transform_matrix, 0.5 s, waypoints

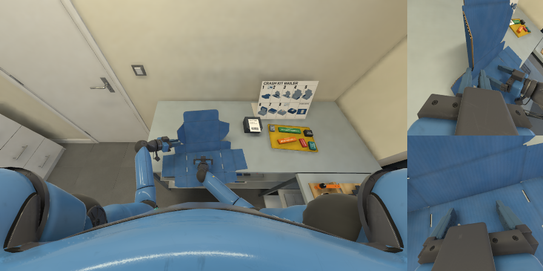R 472 3 21, 75 0 -66, 0 -100 0, 94. L 520 166 144, 44 -70 -56, -72 -65 24, 19. Base. Head 0 58. Camera 98 1 904, 53 0 -85, 0 -100 0
right matrix: 0.656 -0.001 0.755 0.472 -0.002 -1.000 0.001 0.003 0.755 -0.002 -0.656 0.021; gripper: 0.094
left matrix: 0.533 -0.723 0.440 0.520 -0.301 -0.648 -0.699 0.166 0.791 0.240 -0.563 0.144; gripper: 0.019
base: 0.000 0.000 0.000
head: 0.000 1.013

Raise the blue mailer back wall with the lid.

right matrix: 0.665 -0.002 0.746 0.471 -0.007 -1.000 0.003 0.002 0.746 -0.007 -0.665 0.015
left matrix: 0.536 -0.722 0.438 0.512 -0.301 -0.648 -0.699 0.184 0.789 0.243 -0.565 0.158; gripper: 0.031
